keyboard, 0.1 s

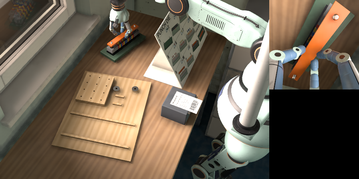R -51 1068 1299, 8 100 -2, -77 7 63, 23, tips 0 -29 147, 10 9 144, -13 9 143. Base. Camera 1149, 1 75 66, 100 -1 0

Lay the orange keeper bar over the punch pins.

> f1 x15
